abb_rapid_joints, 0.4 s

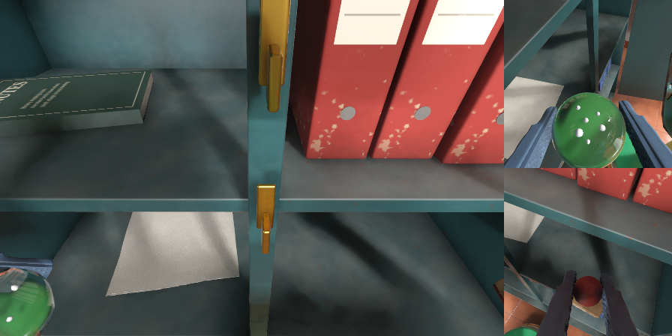R joints 148 99 -68 128 -56 107 25, 255 -261 282, 70 26 -66, 35 -94 -1, 26. L joints 139 101 -80 124 -37 94 -14, 232 186 262, 33 -69 -65, -89 -45 1, 69. Torso joints 700. Head 0 38. Camera 138 0 482, 79 0 -61, 0 -100 0
T_ROB_R: MoveAbsJ [147.5,99.2,-67.8,128.0,-56.3,107.4,24.7], vmax, fine, tool0;
T_ROB_R: g_MoveTo 26.2;
T_ROB_L: MoveAbsJ [139.5,101.2,-80.2,124.3,-36.7,94.3,-14.3], vmax, fine, tool0;
T_ROB_L: g_MoveTo 68.7;
Set_torso [699.6];
Set_head [0.1,37.7];

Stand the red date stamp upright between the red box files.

T_ROB_R: MoveAbsJ [147.0,100.6,-67.8,128.9,-56.4,106.9,24.0], vmax, fine, tool0;
T_ROB_R: g_MoveTo 0.0;
T_ROB_L: MoveAbsJ [138.3,102.1,-79.7,124.9,-36.8,94.0,-15.0], vmax, fine, tool0;
T_ROB_L: g_MoveTo 59.0;
Set_torso [745.3];
